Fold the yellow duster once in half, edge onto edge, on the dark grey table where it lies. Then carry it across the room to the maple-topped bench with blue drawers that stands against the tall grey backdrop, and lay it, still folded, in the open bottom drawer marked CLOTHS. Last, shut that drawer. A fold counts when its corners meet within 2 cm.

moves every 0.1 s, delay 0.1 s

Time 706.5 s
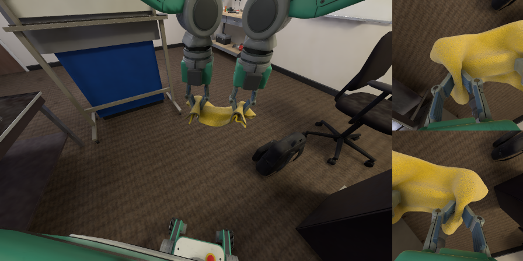C548 R534562327500600500598500481010e592475273 L503562333501600500598500482009e433472299

B534494503
B537493504
B540493504
B543492504
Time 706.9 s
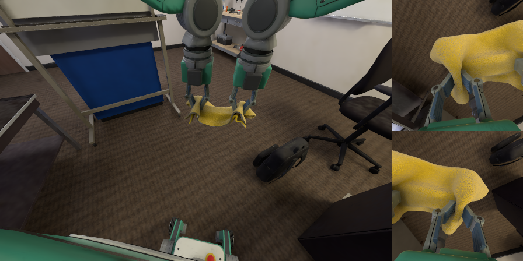C548 R534562327500600500598500481010e591475273 L503562333501600500598500482009e433472299

B547491505
B549491505
B552491505
B554491506
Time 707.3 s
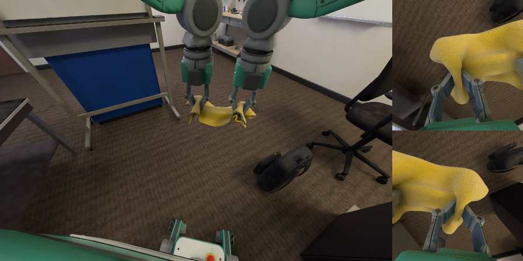C548 R534562327500600500598500481010e591475273 L503562333500600500598500482009e433472299

B557490506
B558490506
B561489506
B564488506
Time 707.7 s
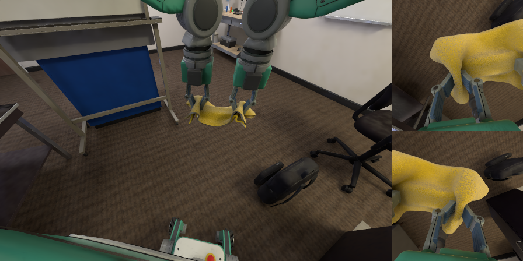C548 R534562327500600500598500481010e591475273 L503562332500600500598500482009e433472299

B565488507
B566488507
B568488507
B570488507
